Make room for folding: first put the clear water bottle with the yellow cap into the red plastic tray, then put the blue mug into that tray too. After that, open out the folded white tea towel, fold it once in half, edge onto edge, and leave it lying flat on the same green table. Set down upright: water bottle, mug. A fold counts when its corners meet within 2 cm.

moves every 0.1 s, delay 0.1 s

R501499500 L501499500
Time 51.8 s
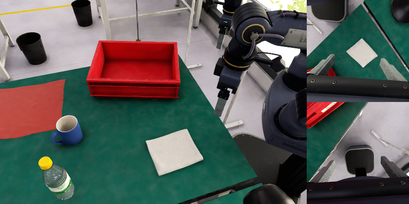C548 R574644467500600500545500589110e651571479 L549622359501600500455500411110e627569351

L500499500500499501500
L499499500500497501500
L498500499501495501500
R502500501 L496501498501493502500
L494501498501491503500
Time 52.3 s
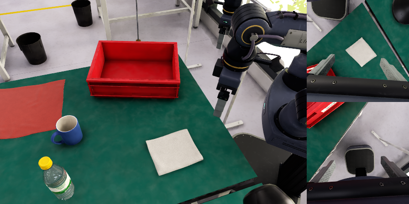C548 R574644467500600500545500589110e651571479 L547622359499600501462500408110e627569351

L492501498501489503497
L490501496502486504500
L489502496503485504496
L487502496503484505500
R501499500 L487502497503484505500
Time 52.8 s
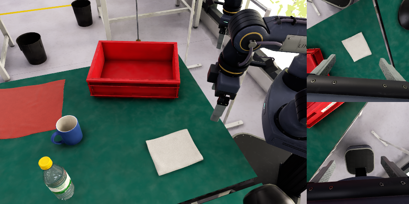C548 R574644467500600500545500589110e651571479 L541624357491600504487503401106e625569352

L487502497503483504500
L486502496504483504500
L486502496504484505500
L488503496504484505496
L488503496504484505500
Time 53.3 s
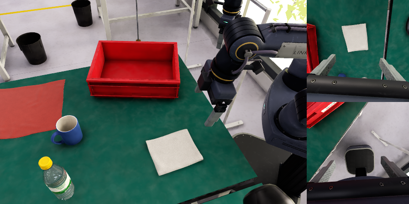C548 R574644467500600500545500589110e651571479 L533625354481598506518510402106e623569352

L487503496504484505500
L486502496504484505505
L486501496505484505500
L487501496505484505500
L487502496505484505500
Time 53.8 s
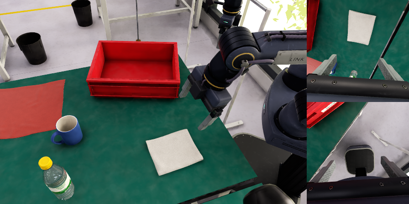C548 R574644467500600500545500589110e651571479 L525627352471595507546521414101e621570352

L487502496505484505500
L486502495506484505497
L486502495506484505507
L486502496506484506500
L485502496506485506500
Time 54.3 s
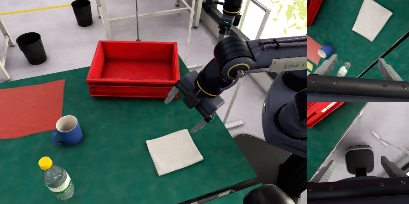C548 R574644467500600500545500589110e651571479 L516629349459591507567535435098e618570352

L486502496506485505500
L486502496507485505500
L486502496507486506497
L485502495507485506500
L485502495507485506496
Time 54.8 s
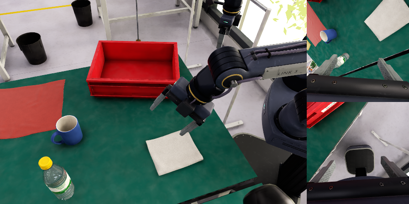C548 R574644467500600500545500589110e651571479 L507631346449586505578549462098e615571353

L485502495507486506506
L486503495508486507500
L485503495508486507500
L485503496508486506500
L485502496508486507500
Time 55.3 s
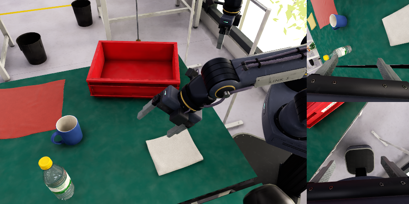C548 R574644467500600500545500589110e651571479 L498633343438579502578562492094e611572353

L486501496509487507497
L485502496509487507500
L484502495509487507505
L484502495509487507500
L484503495510488508500
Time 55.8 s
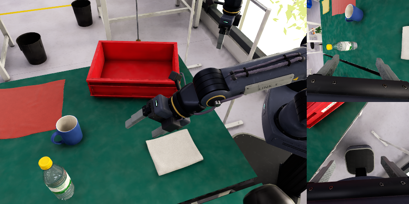C548 R574644467500600500545500589110e651571479 L489635340428570498568570523089e606574354

L484502495510488508500
L485503494510488508500
L484502495510489508500
L484502496510489508497
L484502496510489509500
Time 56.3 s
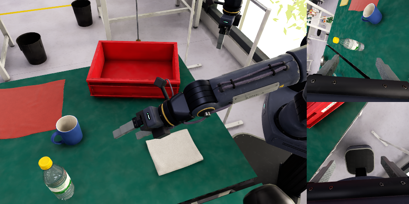C548 R574644467500600500545500589110e651571479 L479637337420559494549572550089e599577355

L484502496511489509496
L484502494511490509500
L483503494511490509500
L483503496511491509500
L483503496511491510500
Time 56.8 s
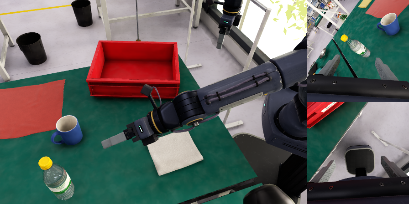C548 R574644467500600500545500589110e651571479 L469639335412547489526565572085e592581354

L484503495512491511503
L484502496512492511497
L483502495512492511500
L483503496512492510496
L483504496512493510506
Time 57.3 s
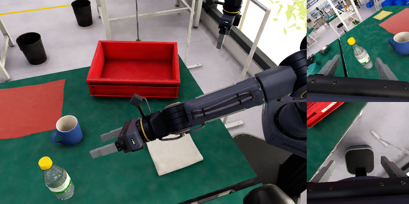C548 R574644467500600500545500589110e651571479 L459642332407532483501549587088e585589348

L483503496511494511490e485521487
L483503495511495512500
L483502496512495512500
L483503495512495512500
L483502496512496512500
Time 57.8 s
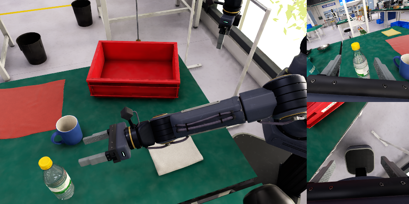C548 R574644467500600500545500589110e651571479 L448644329404516478483526595078e577602341

L484502496511497511500
L486502496510497510503
L489502497508498509500
L491501498507499508500
L493501499505499506500
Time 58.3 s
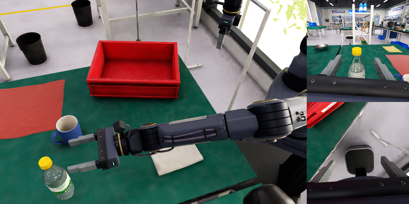C548 R574644467500600500545500589110e651571479 L440646327403503476476505597079e571616337

L495500499504499504497
L498499500502500503500
hold
hold
hold
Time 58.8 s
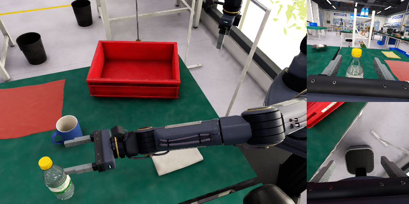C548 R574644467500600500545500589110e651571479 L438647326403500475475500597076e569620336

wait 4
L502498501
L503497501
L502497501
hold
hold
hold
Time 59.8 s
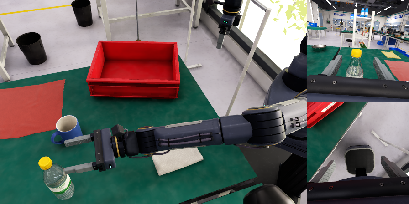C548 R574644467500600500545500589110e651571479 L439646327403500475475500597076e570620336

L500498500
L498499500500499500497
L496499499500499500507
L495499499500500500504
L492498498
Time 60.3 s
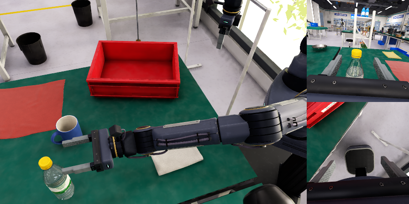C548 R574644467500600500545500589110e651571479 L436646326403500474474500597076e568622338

L491498497500500500490
L490499497
L490500497500500501497
L490499497
L491498497500500500497
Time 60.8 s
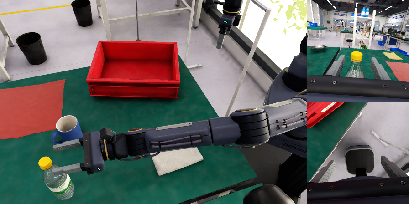C548 R574644467500600500545500589110e651571479 L430647324403499474474500597063e564629342

L491498497
L491499497500500500497
L492500497
L494499498500500500497
L497499498
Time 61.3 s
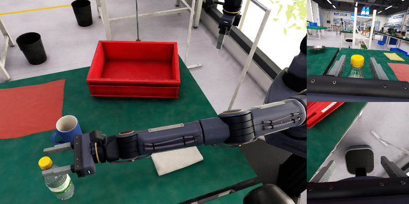C548 R574644467500600500545500589110e651571479 L424647322403500475475500597054e559639349

L499498500
L500499500
hold
hold
hold
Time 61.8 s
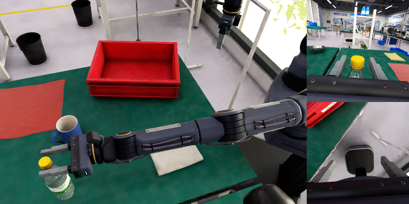C548 R574644467500600500545500589110e651571479 L423647322403500475475500597054e557643352

hold
hold
L504498500
hold
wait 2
L502500502500500501492
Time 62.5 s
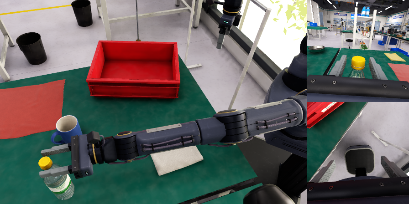C548 R574644467500600500545500589110e651571479 L424647321403500474474500597054e558641351

L502499502
L502499501500500500500
hold
L503498501500500500492
hold
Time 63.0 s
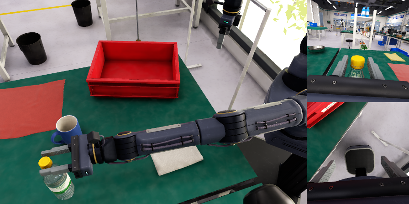C548 R574644467500600500545500589110e651571479 L423647322403500474474500597039e558641351

L502498500500500500497
hold
hold
L503498501
L503498501500500500492
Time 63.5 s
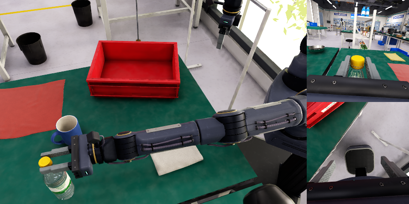C548 R574644467500600500545500589110e651571479 L423647322403500475475500597035e558641351

hold
hold
hold
L502499501500500500492
hold
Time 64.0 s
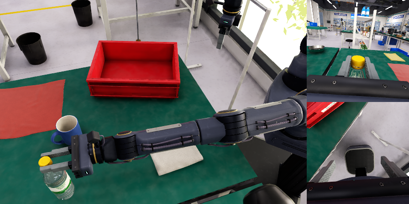C548 R574644467500600500545500589110e651571479 L423647322403500474474500597030e557641351

hold
hold
hold
hold
hold
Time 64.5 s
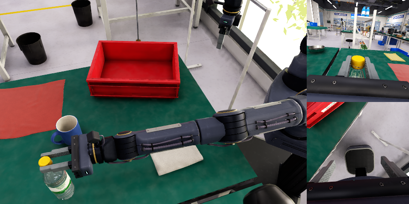C548 R574644467500600500545500589110e651571479 L423647322403500474474500597030e557642351

hold
L502497501
L503495502
L504492502500501501500
L505488501
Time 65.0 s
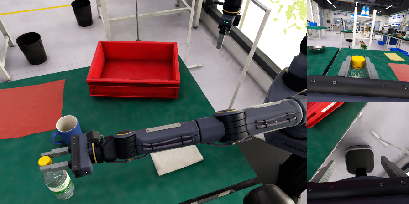C548 R574644467500600500545500589110e651571479 L423647322403500475475500597030e558640350

L505483501
L504482503
L504480504
L505479506
L506477508
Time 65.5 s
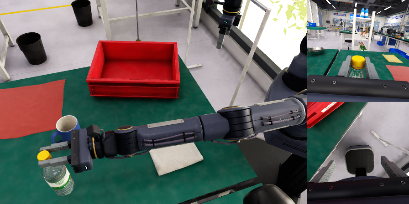C548 R574644467500600500545500589110e651571479 L424640324403500475475500597030e560632350

L505478510499501500500
L505477512
L505476515500502501500
L505476517500502501500
L505477517500502500500
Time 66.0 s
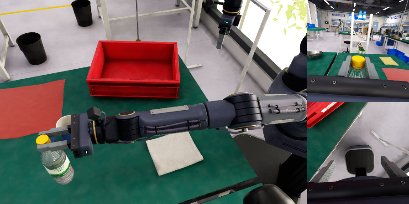C548 R574644467500600500545500589110e651571479 L426628330403499478478500597030e562621352

L505478521500503500500e503482513
L506480523500503501500
L506482524500503501500
L506483525500503500500
L506486526500504500500
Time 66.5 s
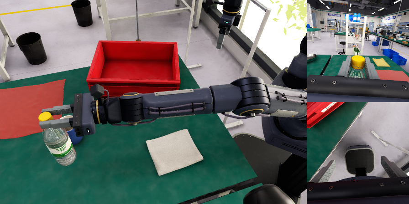C548 R574644467500600500545500589110e651571479 L428618342402499483483500598030e565611357

L506487528500504501500
L505488527500504501500
L504489527500504500500
L504491527500504500500
L504491527500504501500
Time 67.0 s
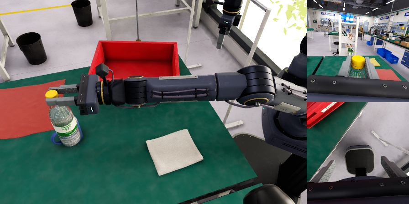C548 R574644467500600500545500589110e651571479 L429613357401500490490500599030e567605360

L504493528500504501500
L504493529500504500500
L504492529500504500500
L504492529499504501500
L504494528499503501500
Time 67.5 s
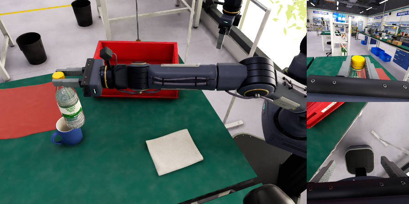C548 R574644467500600500545500589110e651571479 L431610374400499498498500600030e567603365

L503495529500504500500
L503495529500504500500
L503495528500504501500e499500516
L504496528500504501500
L505496529500504500500
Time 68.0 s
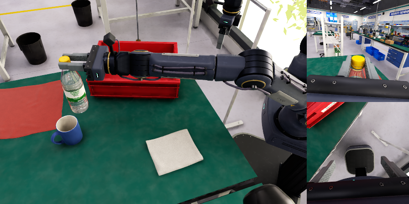C548 R574644467500600500545500589110e651571479 L431609387400499505505501600030e567602372

L506496528500504500500
L507497528500504500500
L507498529500504501500
L507499530500504501500
L507499529500504500500
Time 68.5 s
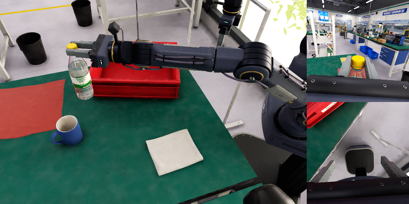C548 R574644467500600500545500589110e651571479 L434608403401499512512500599030e568601376

L508498529500504500500
L508497527500504501500
L508497526500504501500
L508498527500504500500
L508498528500504500500
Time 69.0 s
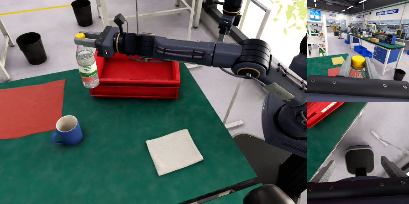C548 R574644467500600500545500589110e651571479 L437608418402499520520500598030e568600381

L508498529500504501500
L509499528500504501500
L509500529500504500500
L509499527500504500500
L510499527500504500500
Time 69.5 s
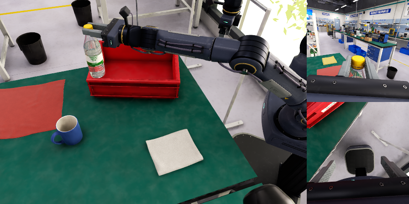C548 R574644467500600500545500589110e651571479 L440609434404500527527500596030e568601386

L511500526500504500500
L511504526500504501500
L510508525500504501500
L509512522500504500500
L509515518500503500500
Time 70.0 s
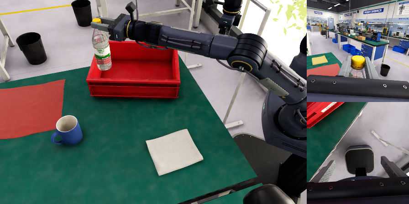C548 R574644467500600500545500589110e651571479 L445613448406500534534500594030e567603388

L508520514500502501500
L506523510500502501500
L504524505
L502524501
L501523499
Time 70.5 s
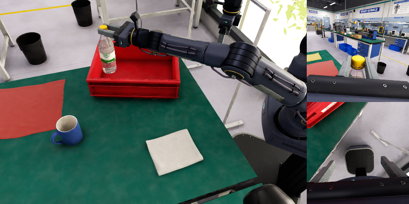C548 R574644467500600500545500589110e651571479 L447625454407500537537501593030e563610385

L501522499e494512500
L501519499
L502516501
L501515501
L500512500
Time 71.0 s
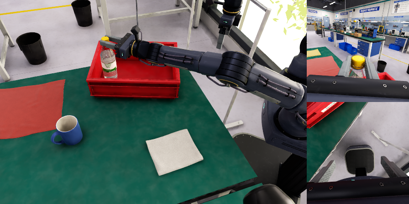C548 R574644467500600500545500589110e651571479 L447637454407500537537501593030e560615384

L501510500
L502506500
L502504501
L501503501
L501501500
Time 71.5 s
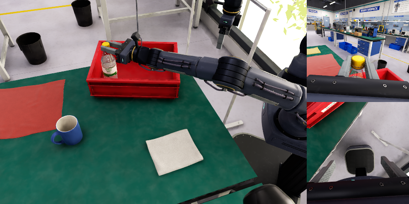C548 R574644467500600500545500589110e651571479 L447643454407500537537501593030e559618384

hold
hold
hold
hold
hold
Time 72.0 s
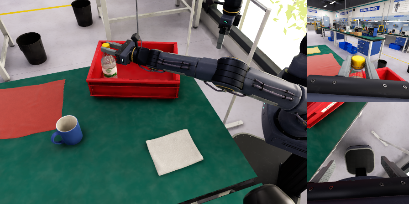C548 R574644467500600500545500589110e651571479 L447643454407500537537501593030e559618384

L501497500
hold
hold
hold
L502498500
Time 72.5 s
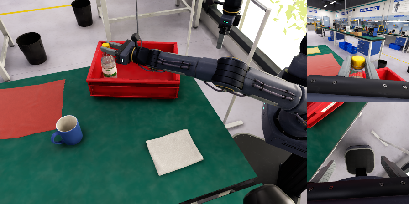C548 R574644467500600500545500589110e651571479 L447643454407500537537501593030e559618384

L502500500
L502500500
L502501500
L502500500
L502500500
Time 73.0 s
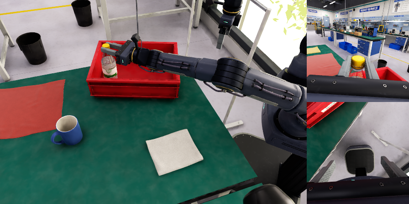C548 R574644467500600500545500589110e651571479 L447644454407500537537501593030e559619383

L502500500
L501500500
L501500500
L501500500
L502500500
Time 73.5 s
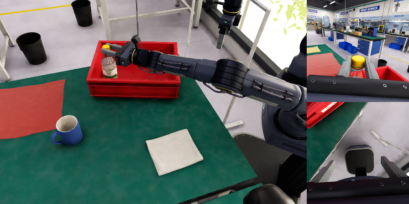C548 R574644467500600500545500589110e651571479 L447645454407500537537501593030e558620383

L502500500
L502501500
hold
L501498501500500500500
hold
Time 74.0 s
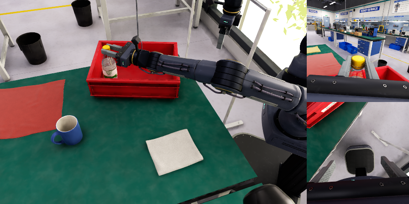C548 R574644467500600500545500589110e651571479 L447646453407499537537500593030e558620383

hold
L502498500
hold
hold
L502499500500500500514
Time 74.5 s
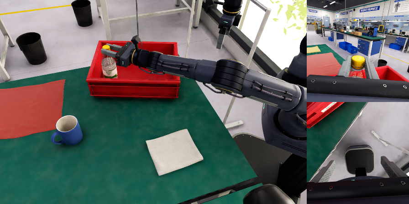C548 R574644467500600500545500589110e651571479 L447646454407499537537500593030e558620383

hold
L502499501500500500511
hold
L501499500
hold
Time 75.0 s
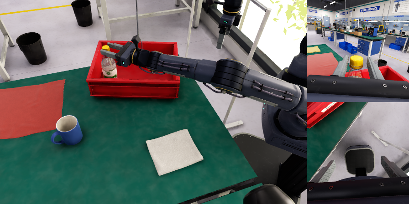C548 R574644467500600500545500589110e651571479 L447646454407500537537500593041e558620383

L501499500500500500513
hold
hold
hold
hold
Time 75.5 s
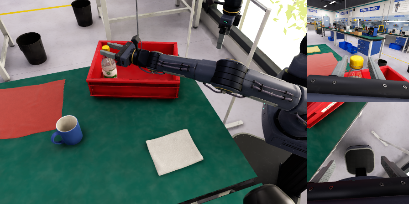C548 R574644467500600500545500589110e651571479 L447646454407500537537500593054e558620383

hold
hold
hold
L505499498500500500504
L508498497500499500507
L511497496
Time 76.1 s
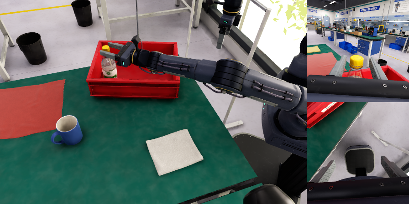C548 R574644467500600500545500589110e651571479 L448646453407500537537500593054e559619382

L515496495500500500509
L519497493
L521496490500500500504
L519497483500499500500
L514497477500498500504
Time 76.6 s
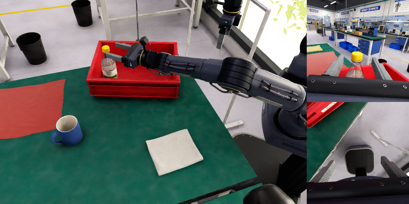C548 R574644467500600500545500589110e651571479 L457644449407500536536500593067e562611374

L505498472500496499500
L498499470500495499504
L494499470500495499500
L492499469499495499504
L492499469499495499500e504496492
